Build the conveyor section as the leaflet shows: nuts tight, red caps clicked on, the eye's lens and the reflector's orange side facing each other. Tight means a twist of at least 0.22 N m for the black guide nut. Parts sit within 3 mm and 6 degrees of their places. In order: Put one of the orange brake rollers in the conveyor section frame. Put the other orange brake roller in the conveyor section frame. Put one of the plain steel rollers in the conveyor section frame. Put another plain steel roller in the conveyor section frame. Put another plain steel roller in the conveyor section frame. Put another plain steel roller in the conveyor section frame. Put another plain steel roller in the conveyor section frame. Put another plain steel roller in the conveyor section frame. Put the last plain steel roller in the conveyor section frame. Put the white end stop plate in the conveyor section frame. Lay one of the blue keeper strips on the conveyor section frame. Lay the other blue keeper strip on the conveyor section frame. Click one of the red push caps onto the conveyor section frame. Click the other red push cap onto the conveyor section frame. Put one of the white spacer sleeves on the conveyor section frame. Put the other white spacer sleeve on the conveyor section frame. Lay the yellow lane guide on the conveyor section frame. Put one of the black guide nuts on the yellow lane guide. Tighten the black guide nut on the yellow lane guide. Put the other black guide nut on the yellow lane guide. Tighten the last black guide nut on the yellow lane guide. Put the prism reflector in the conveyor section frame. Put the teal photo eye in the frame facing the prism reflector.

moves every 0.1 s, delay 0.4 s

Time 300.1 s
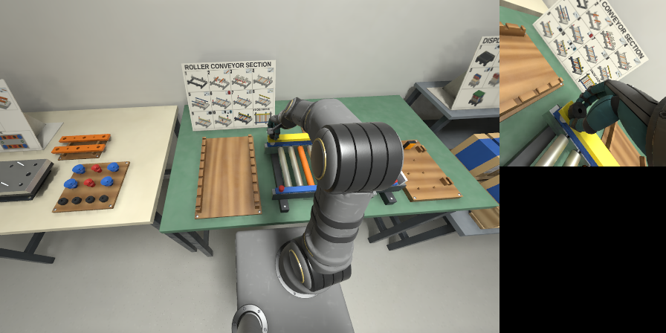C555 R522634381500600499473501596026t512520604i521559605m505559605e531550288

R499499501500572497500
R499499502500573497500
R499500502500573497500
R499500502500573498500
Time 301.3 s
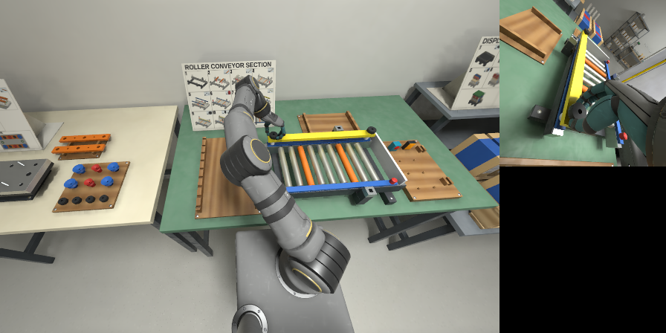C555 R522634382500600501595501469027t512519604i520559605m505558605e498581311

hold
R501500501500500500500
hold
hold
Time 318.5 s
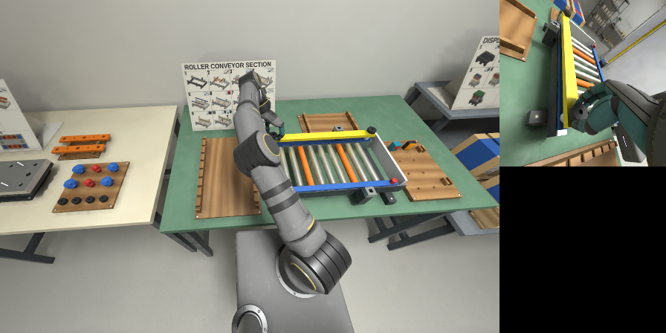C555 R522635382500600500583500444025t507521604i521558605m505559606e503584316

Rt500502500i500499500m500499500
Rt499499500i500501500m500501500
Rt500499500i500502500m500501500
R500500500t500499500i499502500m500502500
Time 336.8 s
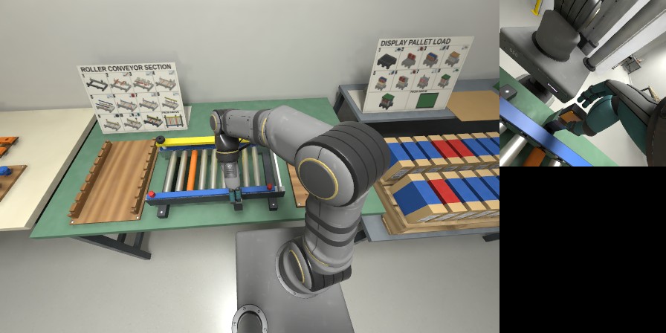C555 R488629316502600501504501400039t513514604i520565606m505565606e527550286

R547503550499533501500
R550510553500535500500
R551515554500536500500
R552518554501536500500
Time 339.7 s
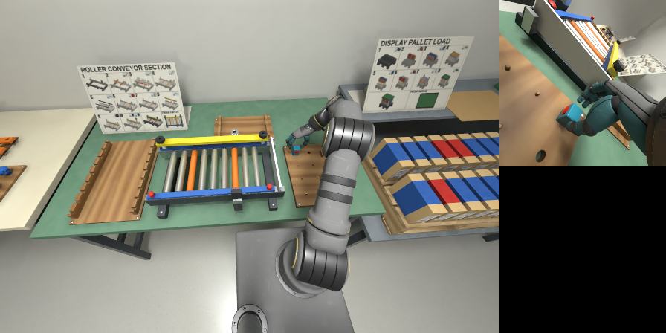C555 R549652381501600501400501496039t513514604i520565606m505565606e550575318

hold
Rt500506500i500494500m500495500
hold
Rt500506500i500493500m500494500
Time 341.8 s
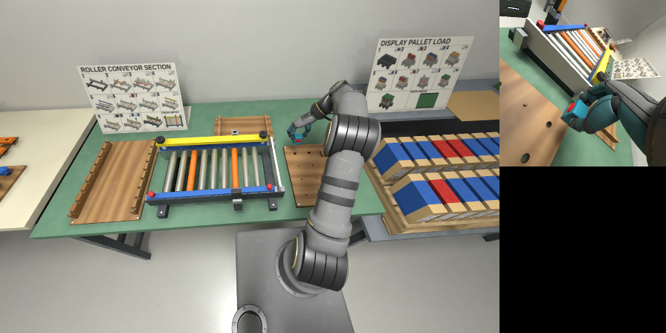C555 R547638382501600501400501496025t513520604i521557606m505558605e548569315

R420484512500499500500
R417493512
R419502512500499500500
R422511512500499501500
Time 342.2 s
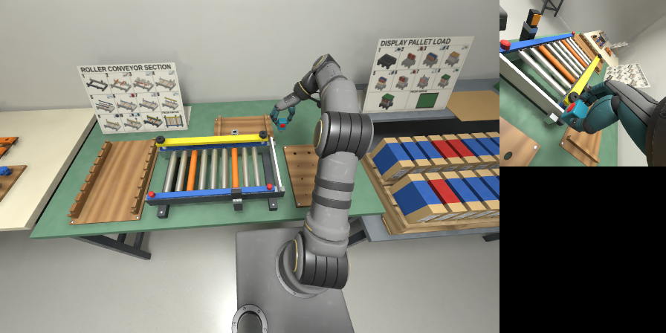C555 R526619385501600500400501495025t513520604i521557606m505558605e542566312

R435518510
R453522507
R473519505
R488512503
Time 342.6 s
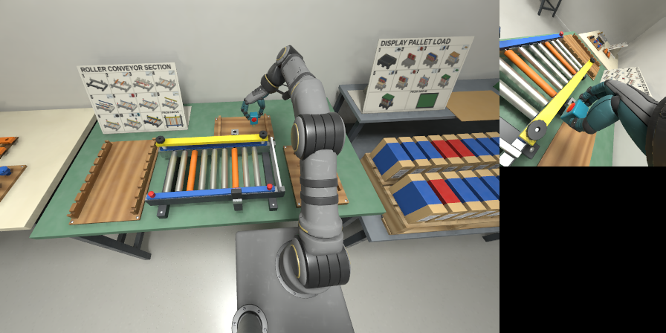C555 R502617389501600500400501494025t513520604i521557606m505558605e532569316

hold
hold
hold
hold
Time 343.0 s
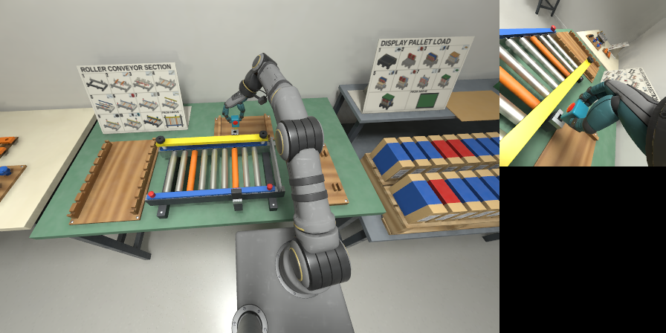C555 R483624392501600500400501493025t513520604i521557606m505558605e525575320

R501501500
R500503500t502516496
R500505500
R500506500
R500507500499500499500
R500507500
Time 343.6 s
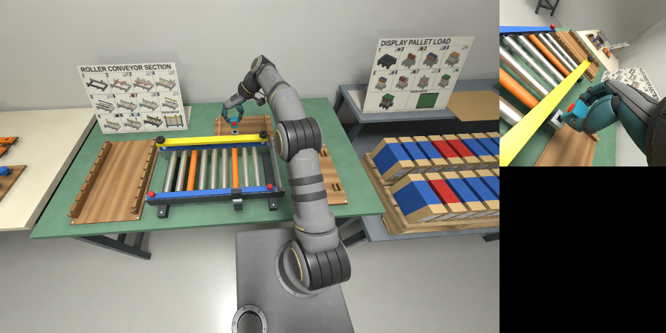C555 R483625392500600500400500493025t513520604i521557606m505558605e524576320

R500507500
R500507500
R501507500
R501507500
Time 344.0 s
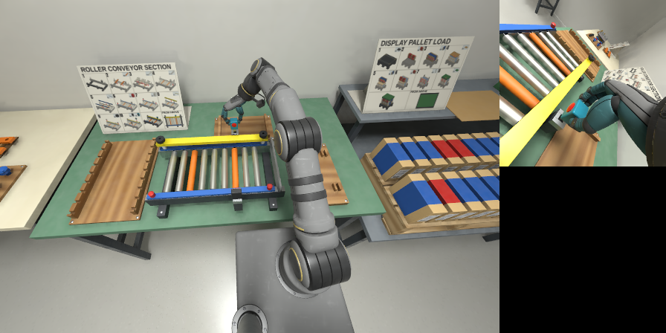C555 R482627392500600500400500493025t513520604i521557606m505558605e524576320

R501507500
R500507499
R500506500
hold
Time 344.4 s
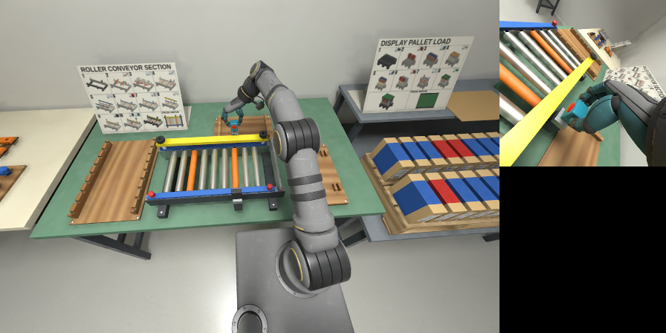C555 R482629392501600499400501493025t513520604i521557606m505558605e524577321

hold
R501500500
hold
hold
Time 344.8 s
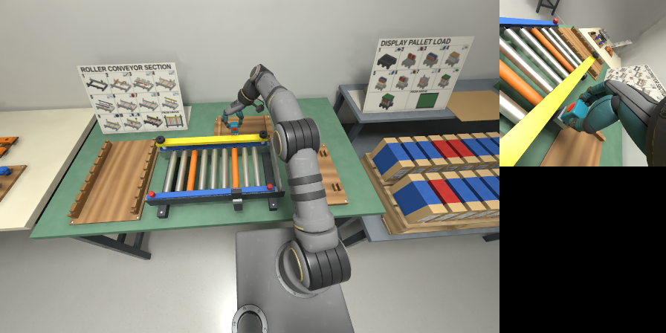C555 R482632392501600499400501493025t513520604i521557606m505558605e524577321

Rt502515496m500494498
Rt501507499i499496499m500497499
Rt500499500i500501500m500501500
hold
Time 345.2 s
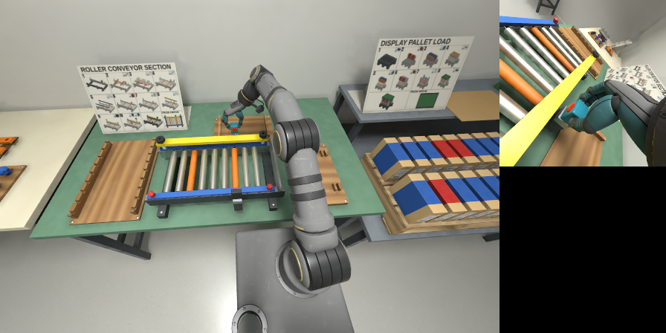C555 R482632392501600499400501493025t513520604i521557606m505558605e524577321

Rt500499500i500502500m500502500
Rt500498500i500502500m500502500
Rt500496500i500504500m500504500
Rt500491500i500510500m500509500
Rt500487500i500514500m500514500
Rt500489500i500513500m500512500
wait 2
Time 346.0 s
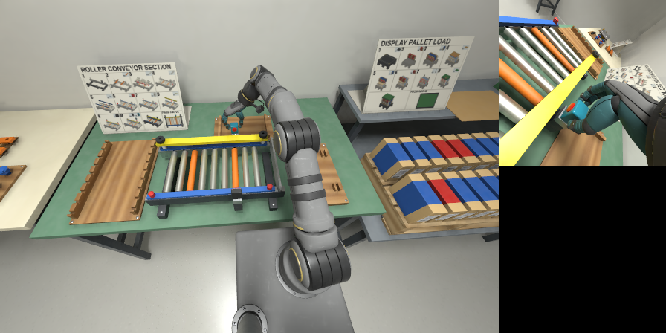C555 R482632392501600499400501493032t513516605i521560606m505561605e524577321

R500499500
R500493500
R500485500
R502476498
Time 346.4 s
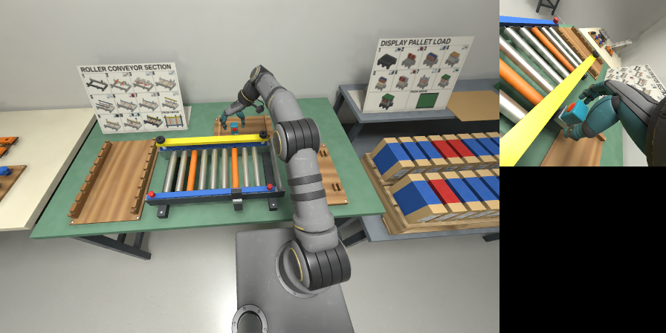C555 R482632392501600499400501493059t513504605i521576606m505575605e524577321

R505469495
R511462487
R519454477
R527450468
R531450463500500500500
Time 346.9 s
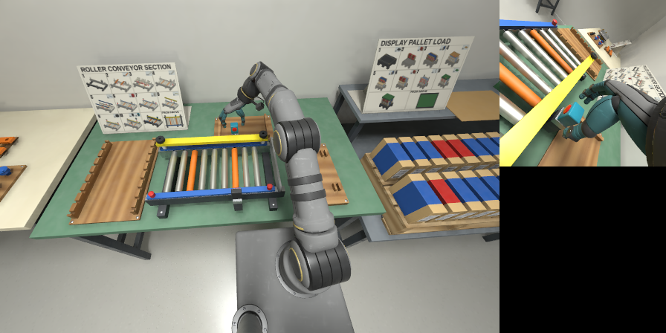C555 R482629392501600499400501493060t513503605i521576606m505575605e524577321

R529459466
R523469473
R515481483
R508490491
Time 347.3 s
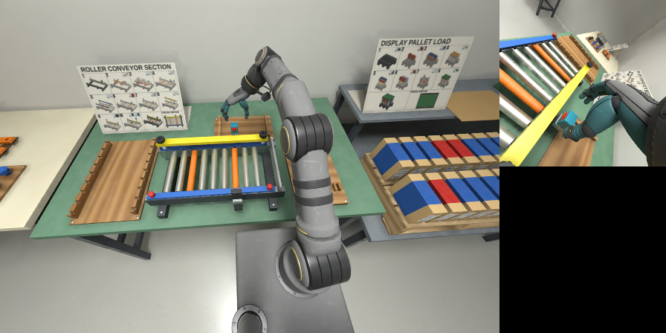C555 R486617387501600500400501494060t513503605i521576606m505575605e527567314

hold
hold
hold
hold
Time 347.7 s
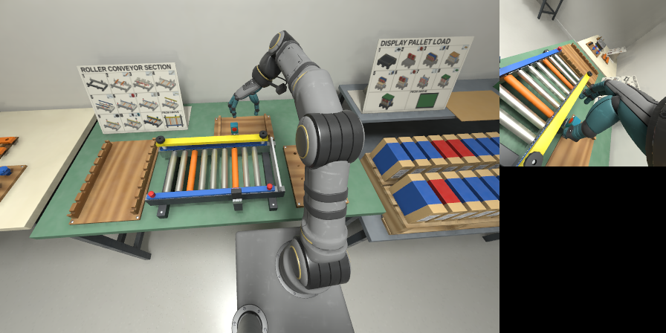C555 R495603376501600500400501494060t513503605i521576606m505575605e531558304

hold
hold
hold
hold
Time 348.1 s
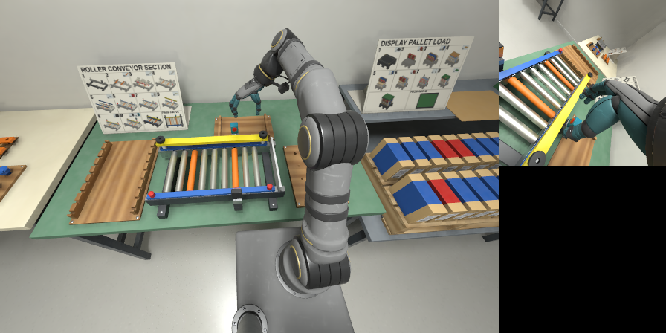C555 R496602375501600500400501494060t513503605i521576606m505575605e531558303

hold
hold
hold
hold
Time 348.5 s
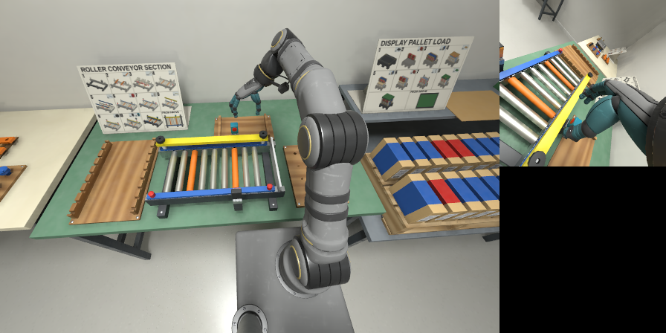C555 R496602375501600500400501494060t513503605i521576606m505575605e531558303

hold
hold
hold
hold
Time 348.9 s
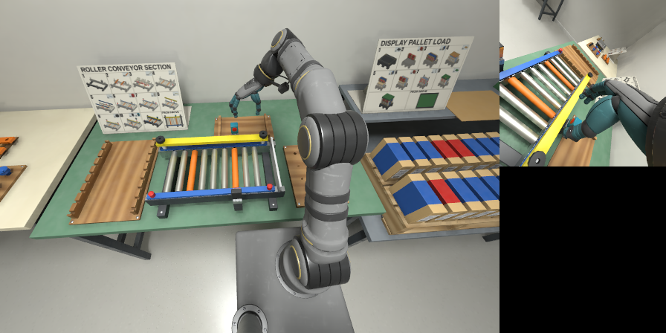C555 R496602375501600500400501494060t513503605i521576606m505575605e531558303

done
